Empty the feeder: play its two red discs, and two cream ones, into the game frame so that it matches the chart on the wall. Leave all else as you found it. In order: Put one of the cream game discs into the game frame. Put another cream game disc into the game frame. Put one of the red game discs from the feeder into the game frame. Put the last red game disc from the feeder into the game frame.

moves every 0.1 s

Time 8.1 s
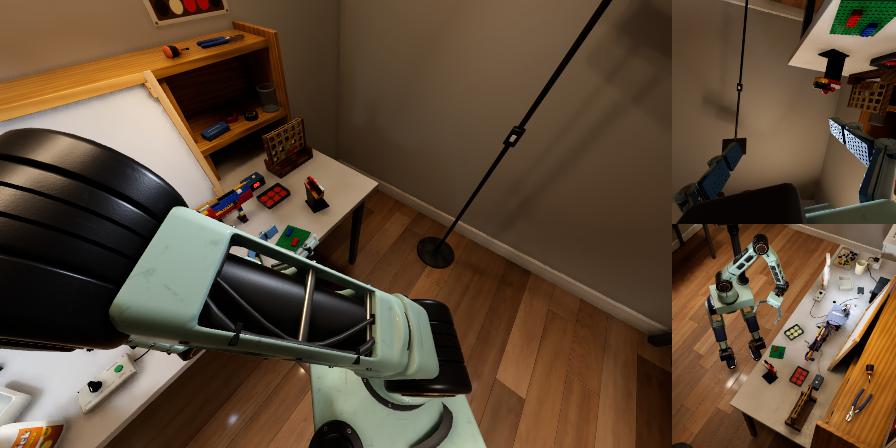C552 R473616330555508583422540548138e464528264 E491552

hold
E510493
E536474
E568451
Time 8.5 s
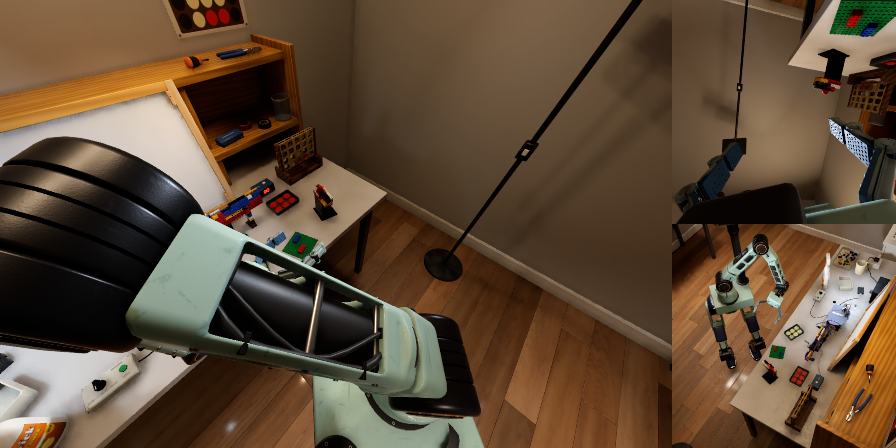C550 R478617330559508580424540552138e466529265 E494550

E593433
E600428
E586439
E556461
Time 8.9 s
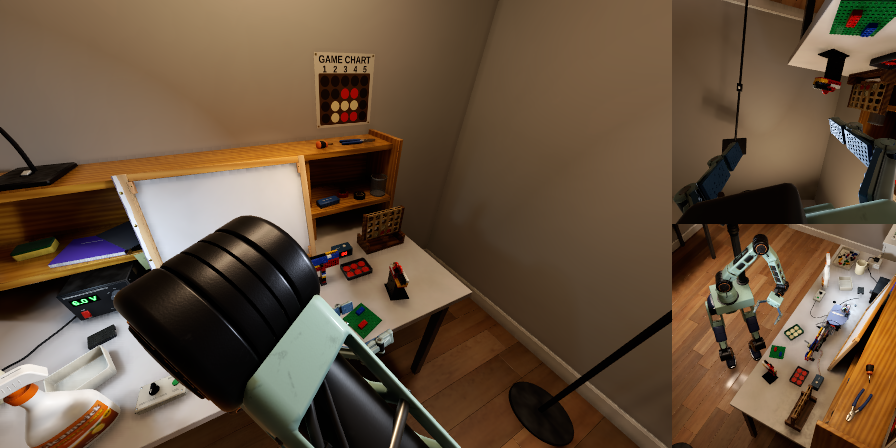C532 R523624328587508548453540579138e484536274 E519532

hold
hold
hold
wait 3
B501500501
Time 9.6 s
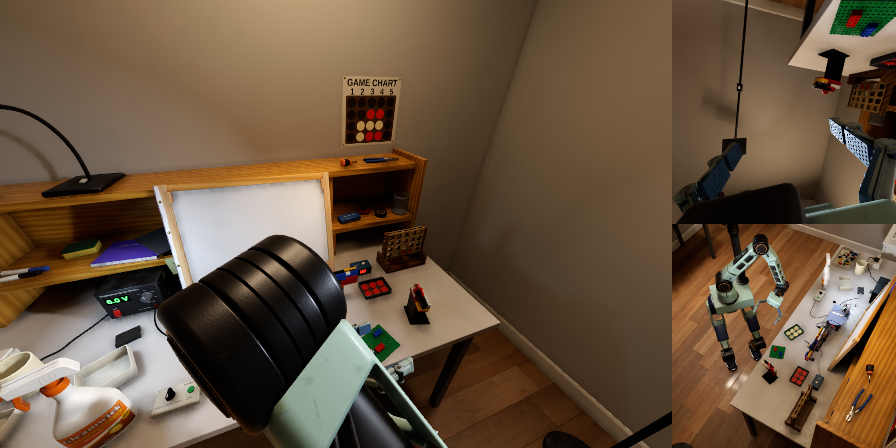C530 R529625326590508542458540581138e487537275 E522530

B506500508
B515499522
B525498539
B534498552
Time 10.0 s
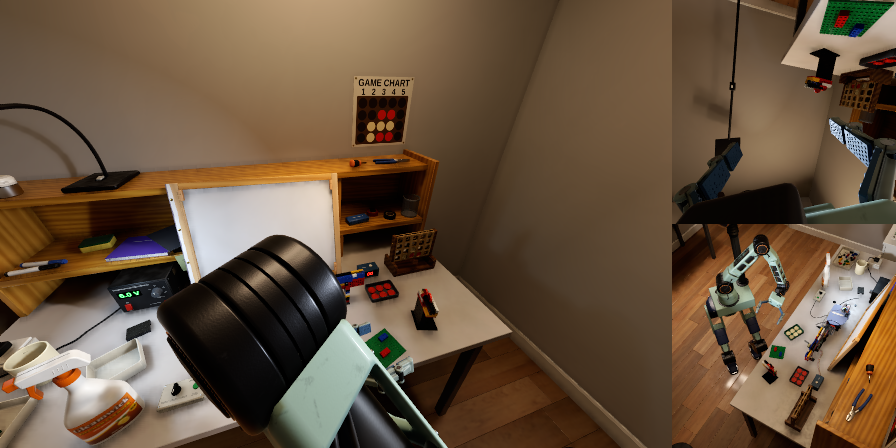C530 R529625326590508542458540581138e487537276 E522530

B540498561
B544499567
B546499570
B544499566
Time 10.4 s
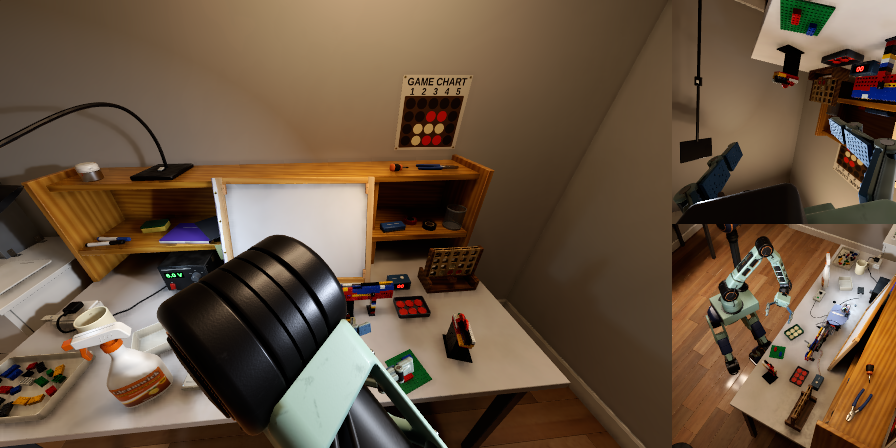C530 R529625326590508542458540581138e487537275 E522530

B539498559
B532499550
B523499537
B514499522
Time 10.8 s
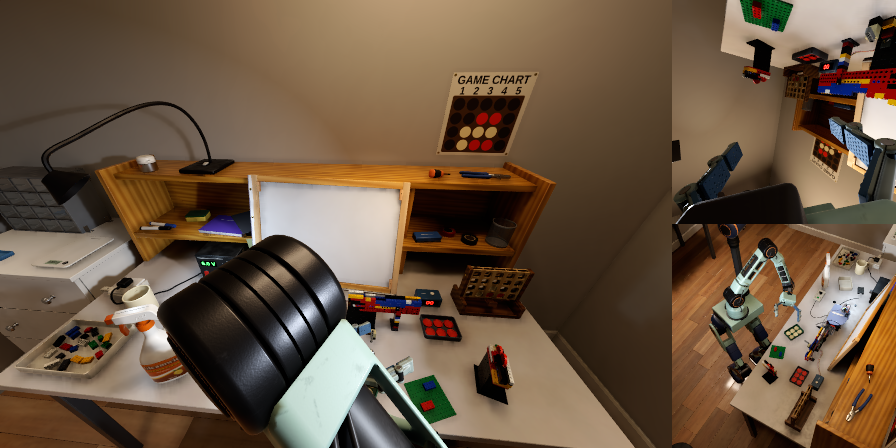C530 R529625326590508542458540581138e487537275 E522530

hold
hold
hold
hold
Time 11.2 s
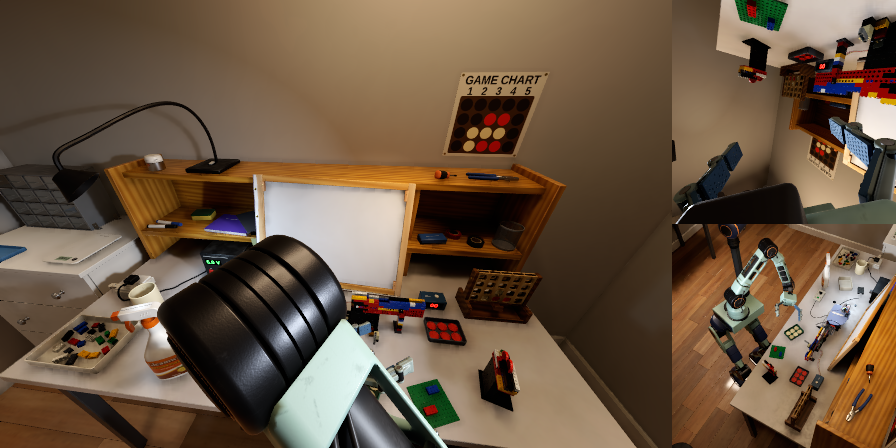C530 R529625326590508542458540581138e487537275 E522530

hold
R500499500
R500494500e500494500
R500487500e500487500
R500481500e500481500
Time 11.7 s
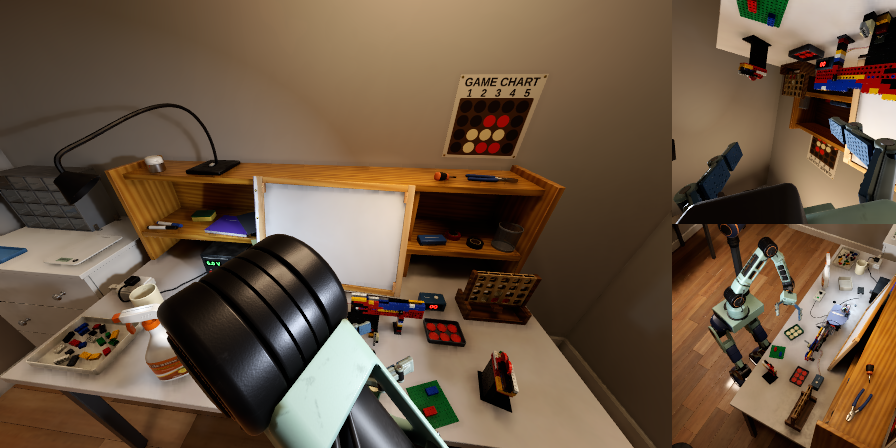C530 R529624326590508542458540581138e487536275 E522530

R500476500e502477499
R500475500e503476498
R500478500e501479499
R500480500e499481500
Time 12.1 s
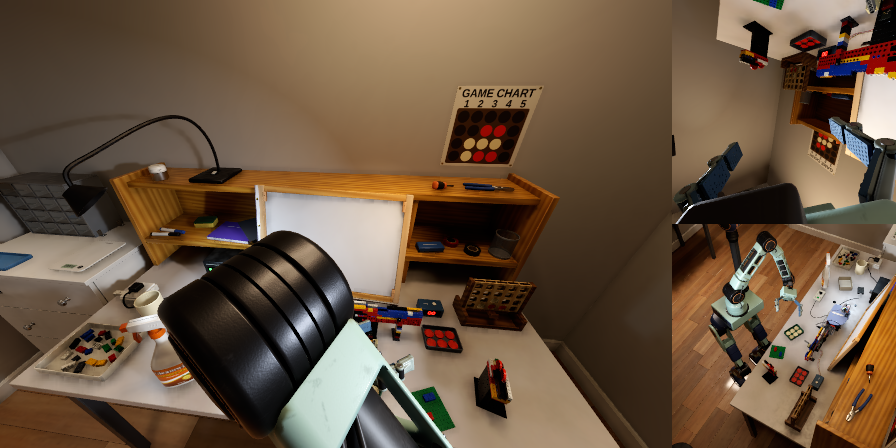C530 R529623326590508542458540581138e488535274 E522530

R500480500e500480500
R500480500e500480501
R500481500e499481501
R500480500e499480500
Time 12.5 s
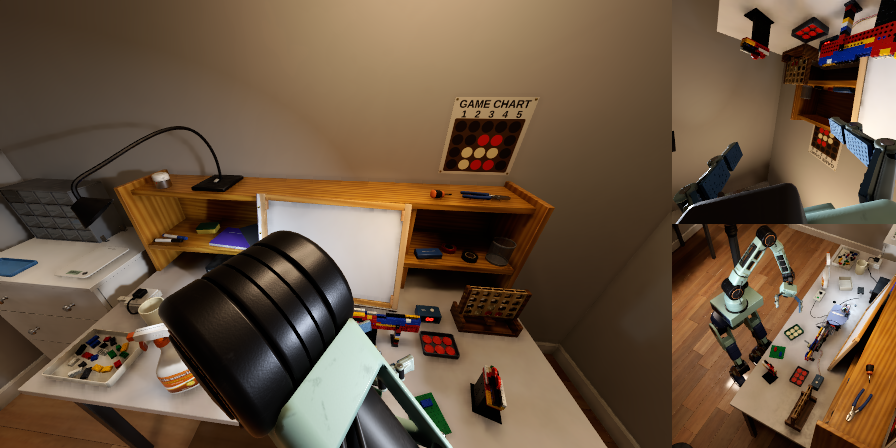C530 R529623326590508542458540581138e488534274 E522530

R500480500e500480500
R500482500e499482501
R500488500e496486503
hold
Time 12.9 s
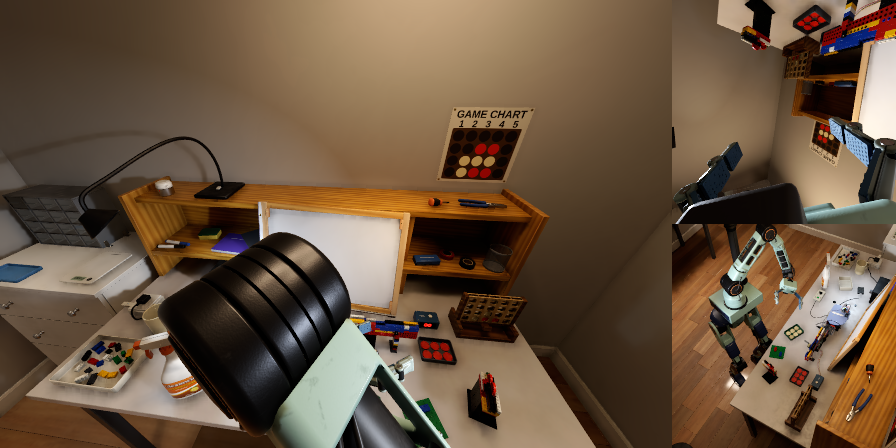C530 R529624326590508542458540581138e487535275 E522530

hold
hold
hold
R500499500
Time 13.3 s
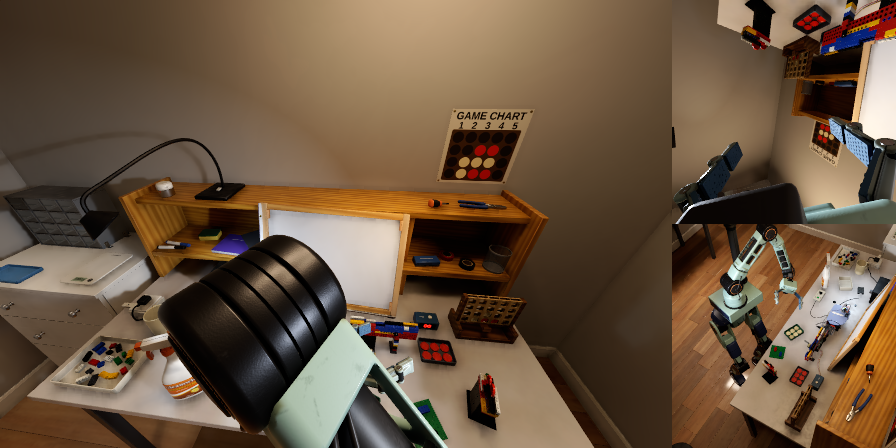C530 R529625326590508542458540581138e487537275 E522530

R499503500
R494516499500499502500
R488531498501497504496
R484542498502493509500
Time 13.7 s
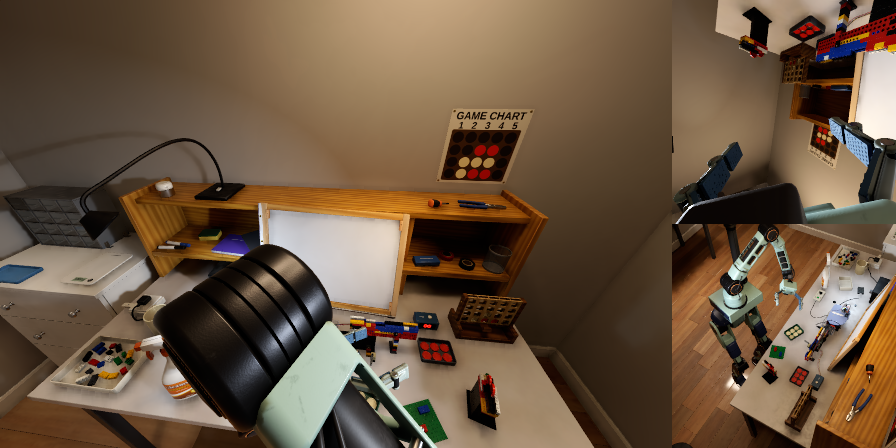C530 R526632326589510544456539581138e483541277 E522530

R483549499502489514492
R484553500501486518500
R485556501499485521495
R486556501497485522500
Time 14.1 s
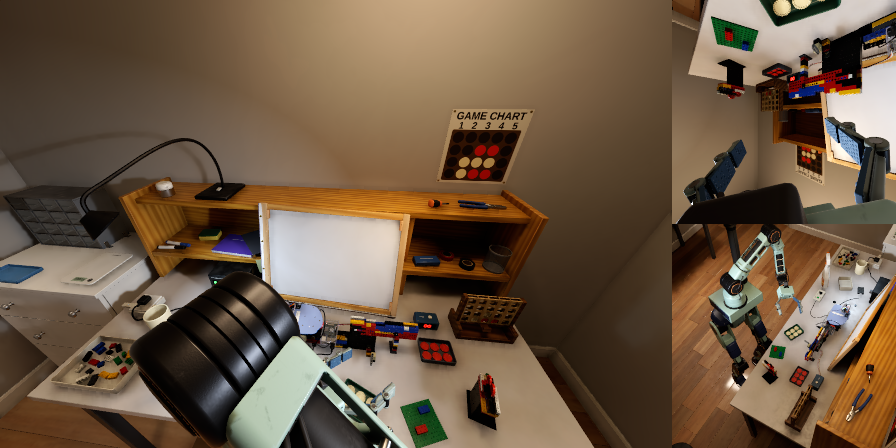C530 R519655326574529560433523571126e477547276 E522530

R487556503496486522496
R490555504495488520500
R493553504494490517500
R496547504495493513500
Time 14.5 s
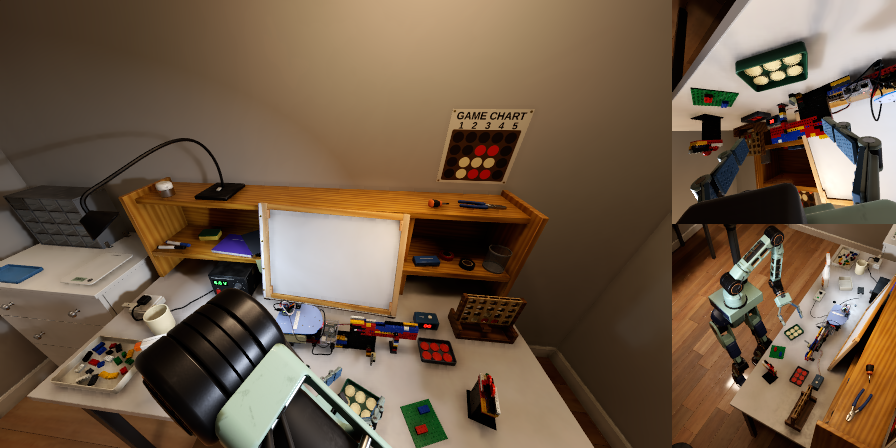C530 R515680327550552569417505556122e473556279 E522530

R499541505496495510500
R500532506497497506500e494524511
R501524505
R500512502
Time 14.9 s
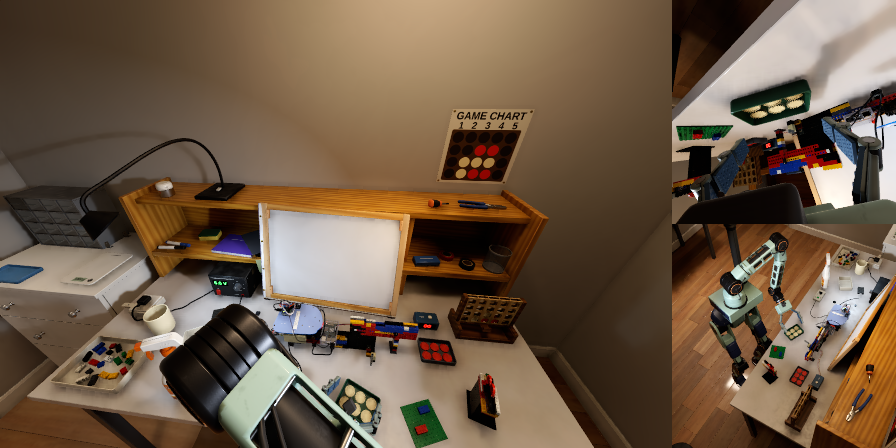C530 R515694329542558569415500552122e470567284 E522530

hold
R500500500
hold
R500500499500500500460
